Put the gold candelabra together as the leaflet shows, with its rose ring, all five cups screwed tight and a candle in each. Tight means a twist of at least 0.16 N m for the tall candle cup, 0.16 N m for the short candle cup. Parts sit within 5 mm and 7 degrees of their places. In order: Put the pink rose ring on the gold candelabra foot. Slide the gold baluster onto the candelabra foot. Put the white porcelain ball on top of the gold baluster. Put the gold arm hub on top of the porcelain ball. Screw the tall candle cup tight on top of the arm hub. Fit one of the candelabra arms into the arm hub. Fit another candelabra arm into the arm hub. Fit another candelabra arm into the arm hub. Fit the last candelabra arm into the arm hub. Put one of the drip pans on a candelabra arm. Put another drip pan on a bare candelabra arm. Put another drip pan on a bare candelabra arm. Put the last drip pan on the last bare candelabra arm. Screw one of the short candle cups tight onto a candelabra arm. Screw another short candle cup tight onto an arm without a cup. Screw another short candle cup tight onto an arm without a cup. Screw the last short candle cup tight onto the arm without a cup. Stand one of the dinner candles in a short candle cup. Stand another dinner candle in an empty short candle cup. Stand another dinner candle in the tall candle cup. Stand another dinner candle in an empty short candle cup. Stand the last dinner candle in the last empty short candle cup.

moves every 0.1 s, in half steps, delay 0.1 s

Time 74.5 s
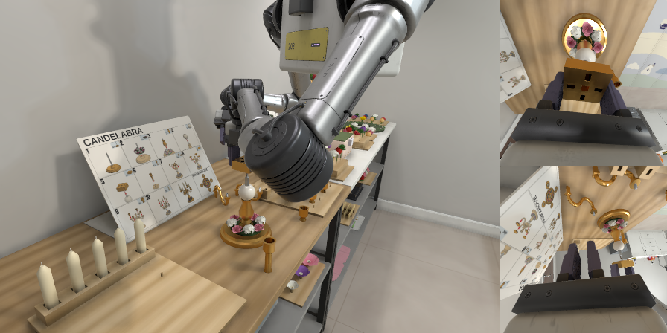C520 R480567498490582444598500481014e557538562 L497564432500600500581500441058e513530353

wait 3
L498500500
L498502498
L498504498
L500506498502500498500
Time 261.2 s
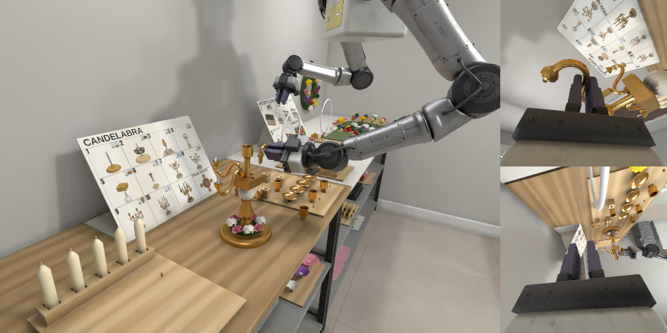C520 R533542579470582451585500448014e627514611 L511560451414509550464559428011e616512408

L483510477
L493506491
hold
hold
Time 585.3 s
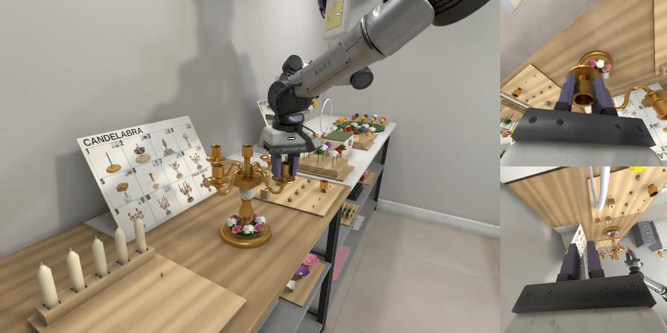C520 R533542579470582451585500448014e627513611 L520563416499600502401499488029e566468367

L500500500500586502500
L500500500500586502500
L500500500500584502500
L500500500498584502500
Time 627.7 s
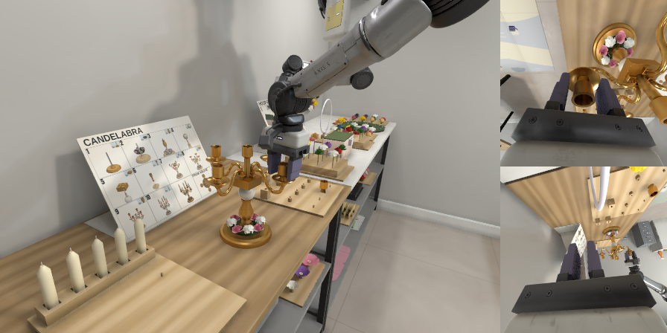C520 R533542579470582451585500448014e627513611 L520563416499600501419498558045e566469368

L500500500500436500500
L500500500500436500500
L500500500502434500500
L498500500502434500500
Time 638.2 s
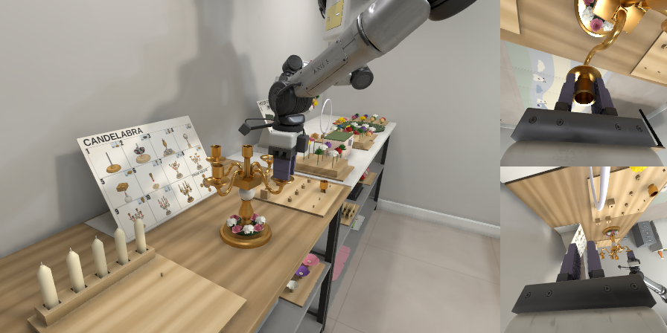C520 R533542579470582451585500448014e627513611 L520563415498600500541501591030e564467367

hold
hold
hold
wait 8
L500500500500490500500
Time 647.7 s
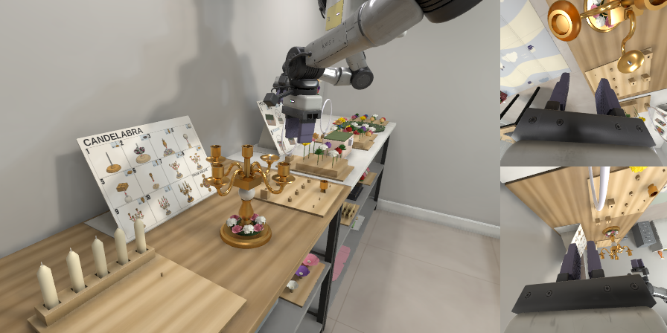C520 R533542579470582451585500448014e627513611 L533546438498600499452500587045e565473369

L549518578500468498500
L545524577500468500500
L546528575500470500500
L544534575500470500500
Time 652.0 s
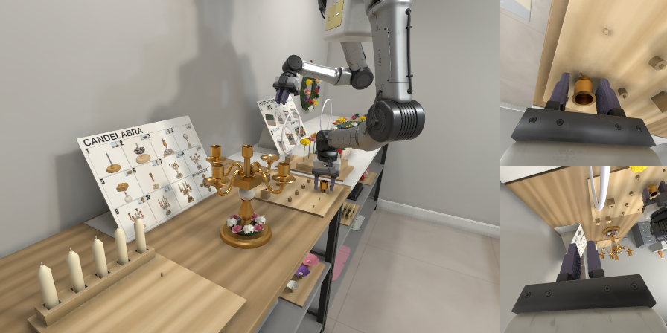C520 R533542579470582451585500448014e627513611 L570609502500600500403500525043e587531429

hold
L500500500500500500492
hold
L500500500500500500492
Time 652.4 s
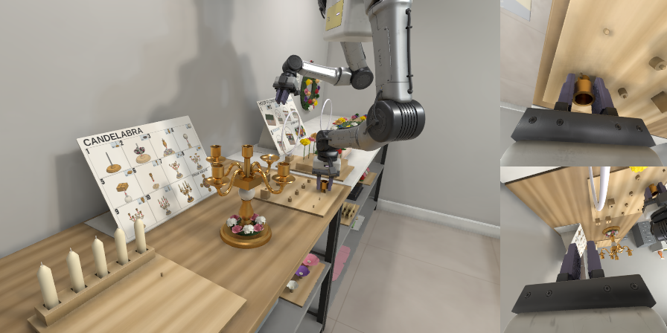C520 R533542579470582451585500448014e627513611 L570609502500600500403500525029e587531429

hold
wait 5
L500492500
L500480502
L500458502
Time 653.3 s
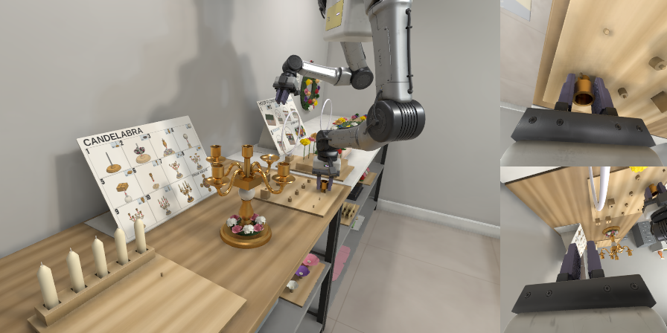C520 R533542579470582451585500448014e627513611 L570608502500600500403500525029e587530428

L500438502
L500420500
L497412495
L486412488
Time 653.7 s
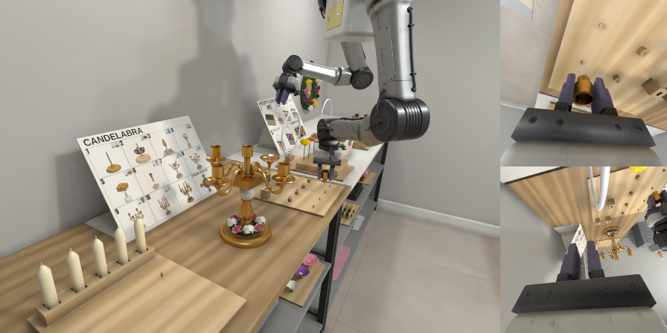C520 R533542579470582451585500448014e627513611 L570595502500600500403500525029e589529424

L473416478
L460422468
L455428463
L451432460
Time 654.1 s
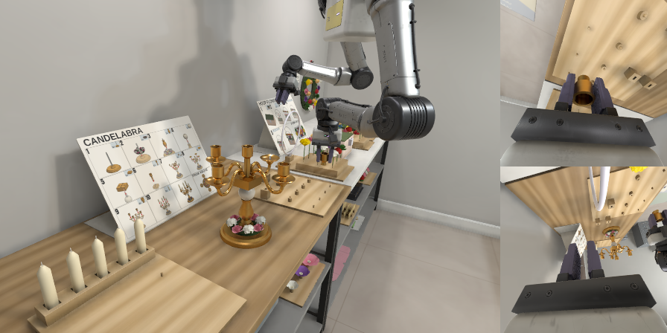C520 R533542579470582451585500448014e627513611 L564578497500600500403500525029e585527418

L451434460
L448434458
L448436458
L444444453
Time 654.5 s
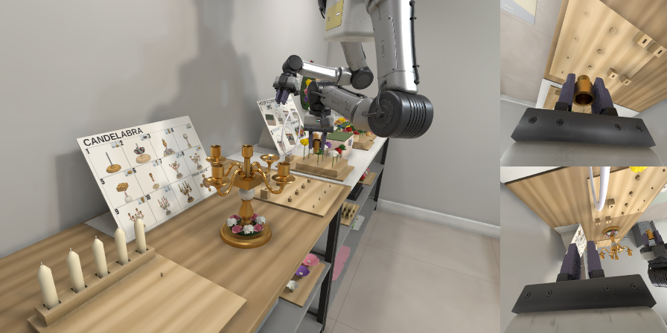C520 R533542579470582451585500448014e627513611 L554564489500600500403500525029e579524411

L441452447
L436460442
L436466442498500502500
L434470442
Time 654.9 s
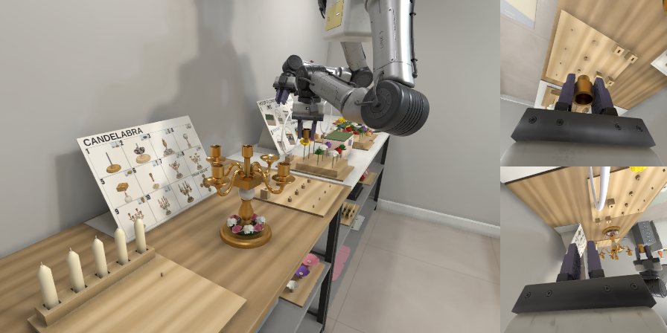C520 R533542579470582451585500448014e627513611 L542555478500600500403500525029e571518402

L434470442
L432472441498500502500
L432478441
L433498444
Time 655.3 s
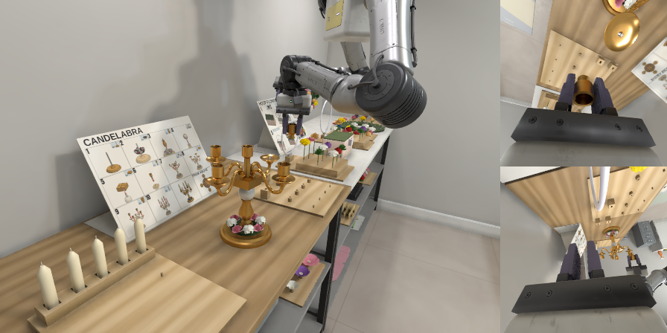C520 R533542579470582451585500448014e627513611 L528549466499600498403499525029e564510393

L435518446
L450538458
L466548473
L486544488
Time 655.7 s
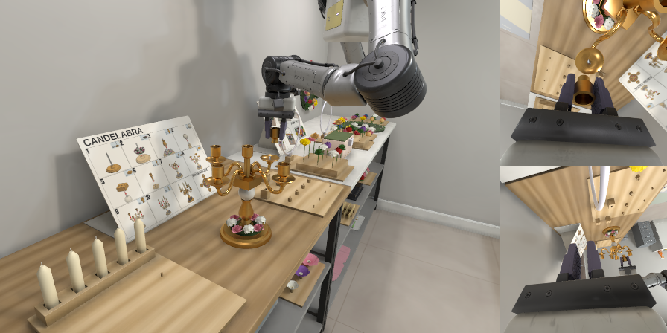C520 R533542578470582451585500448014e627513611 L516553456499600498403500525029e562506389

L497530495
L500514500
hold
hold
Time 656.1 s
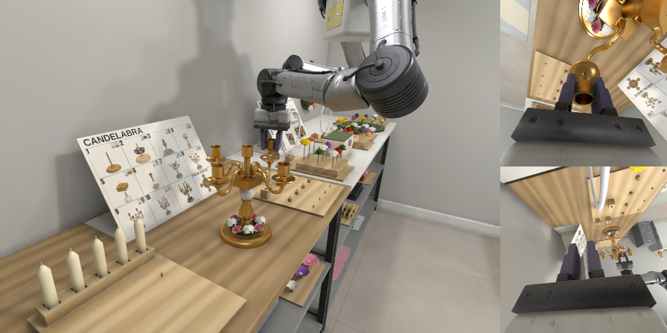C520 R533542579470582451585500448014e627513611 L515559455499600498403499525029e563506390

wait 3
L500500500
L500502500
L500504500
L500506500
L498506500
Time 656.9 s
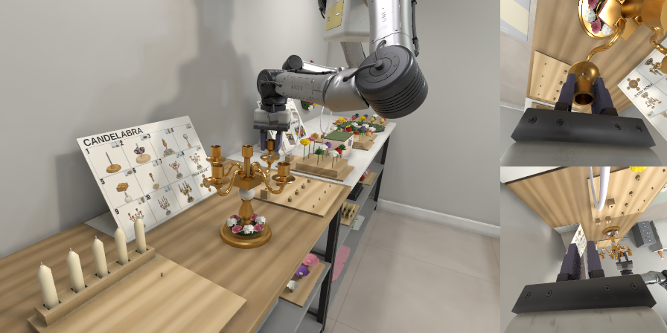C520 R533542579470582451585500448014e627513611 L515559455499600498403499525029e563506390

L498506500
L500506500
L500506500
L500506500
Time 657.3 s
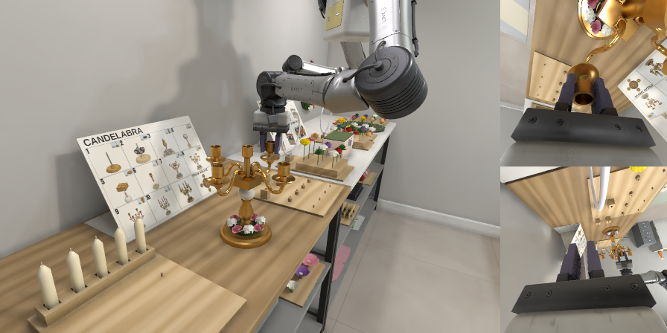C520 R533542579470582451585500448014e627513611 L515561455499600498403499525029e563507390

L500506500
L500506500
L500506500
L500506500
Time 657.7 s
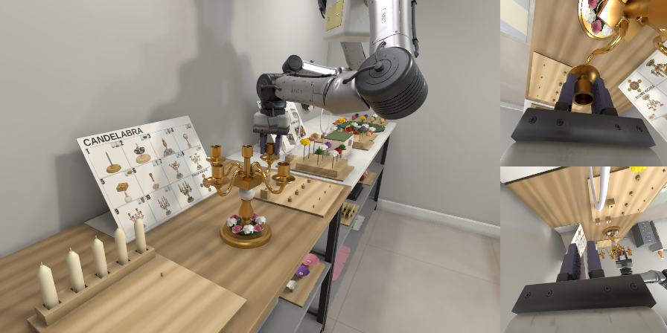C520 R533542579470582451585500448014e627513611 L515562455499600498403499525029e563507391

L500506498
L500506498
L500498500
L498498498
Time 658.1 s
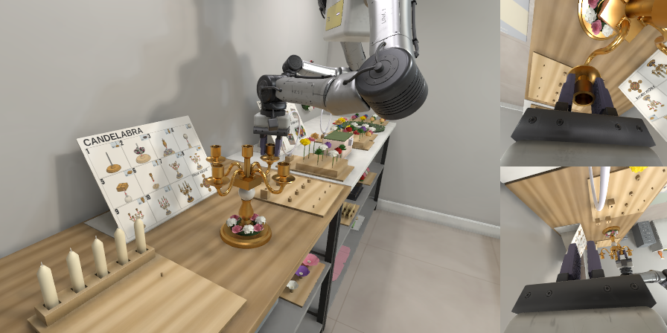C520 R533542579470582451585500448014e627513611 L515562455499600498403499525029e563507391

hold
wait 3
L498500500500500502505
hold
hold
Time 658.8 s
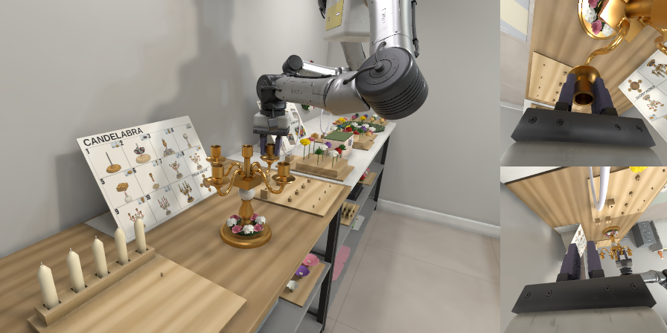C520 R533542579470582451585500448014e627513611 L515562455499600498403499525029e563507390

L500500498
hold
hold
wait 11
L498500500500504500500
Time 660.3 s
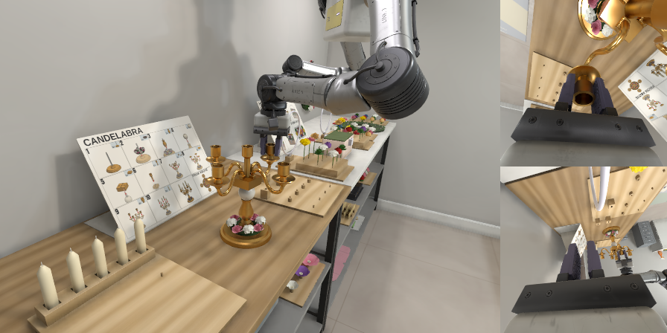C520 R533542579470582451585500448014e627513611 L515562455498600498403499525029e564507390

L498500500500516500500
L498500500498526500500
L500500500498532500500
L500500498500532500500
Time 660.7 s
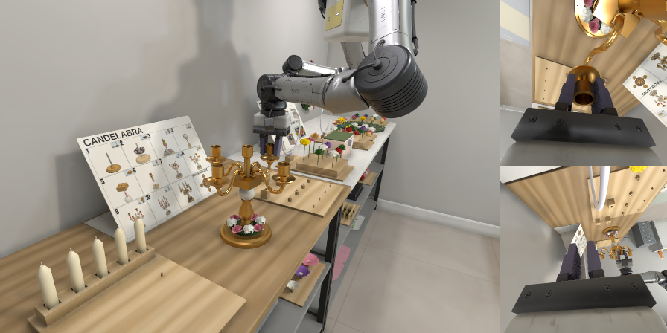C520 R533542579470582451585500448014e627513611 L515562455498600498408499539029e562506390

L500500498500532498500
L500500500498532500500
L498502500498534500500
L498500500500534500500
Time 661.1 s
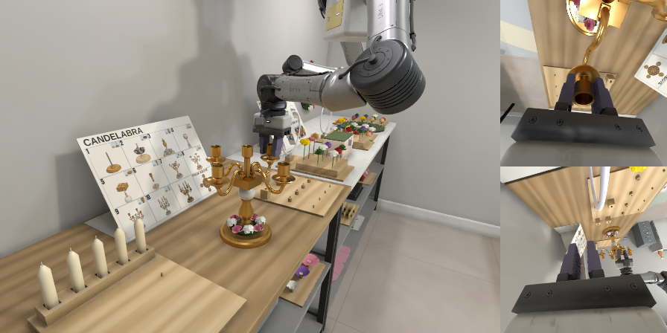C520 R533542579470582451585500448014e627513611 L515562455498600498420500559029e559504388

L500500500500532500500
L500500500500532500500
L500500500498534498500
L500500500498534498500
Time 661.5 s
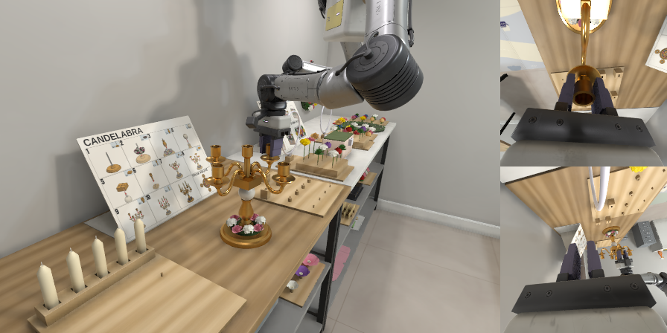C520 R533542579470582451585500448014e627513611 L515562455499600498436500577029e557502387

L500500500500532500500
L500500498500532500500
L500500500500532500500
L498500500500532500500
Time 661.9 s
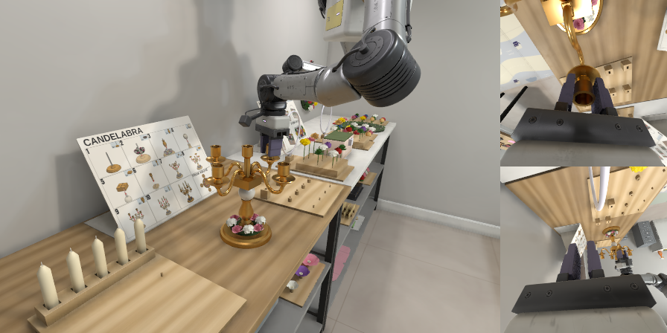C520 R533542579470582451585500448014e627513611 L515562455499600498455501589029e555500386

L500500500498532500500
L500500500498530500500
hold
L500500500500506500500
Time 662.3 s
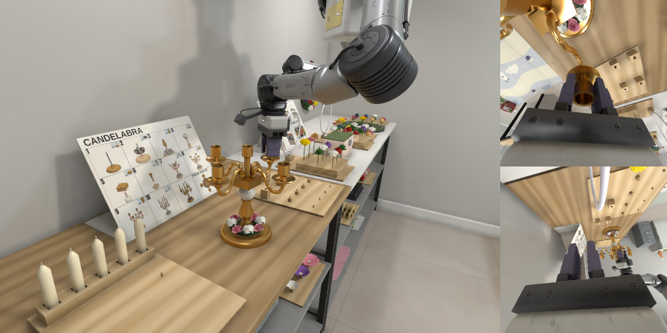C520 R533542579470582451585500448014e627513611 L515562455498600498472501596029e553499386

hold
hold
L500500500500508500500
L500500500498534500500
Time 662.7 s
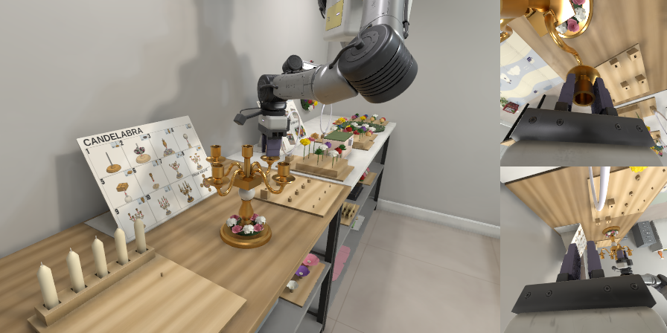C520 R533542579470582451585500448014e627513611 L515562455498600498475501597029e553498386

L500500500498560498500
L498500500498572498500
L500500500498574498500
L500500498498574500500
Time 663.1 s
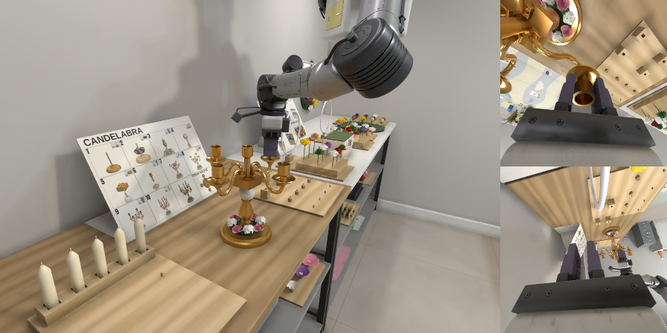C520 R533542579470582451585500448014e627513611 L515562456499600499520502598029e549495385

L500500498498574500500
L500500498498574500500
L498500500498574500500
L500500500498570500500
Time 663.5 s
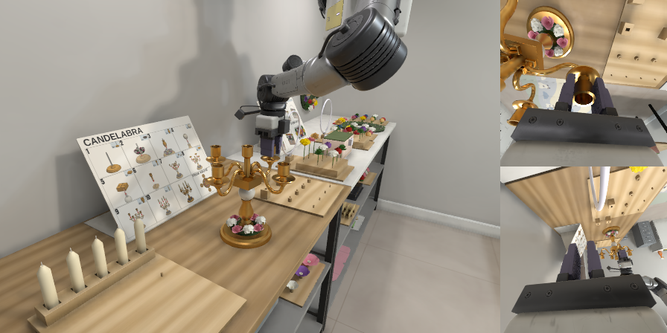C520 R533542579470582451585500448014e627513611 L515562456499600499567501574029e546492384

L500500498498558500500
L500500498498546500500
L498500498498540500500
L498500500498538502500
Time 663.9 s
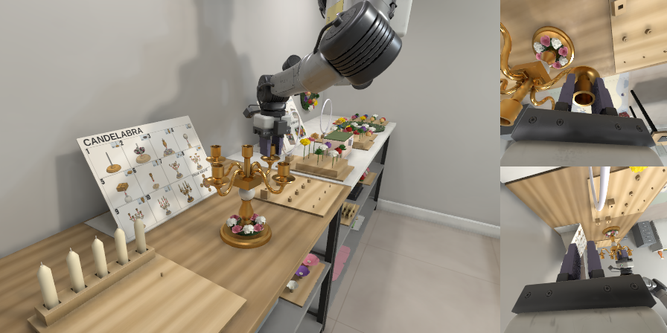C520 R533542579470582451585500448014e627513611 L515562456499600499589501546029e543490384

L498500500498538502500
L498498498498530502500
L498498498
hold
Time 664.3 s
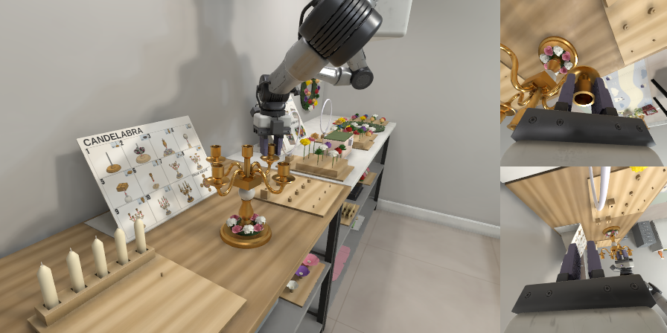C520 R533542579470582451585500448014e627513611 L515562456499600499596502527029e534482384

hold
L500500500500500500516
hold
hold
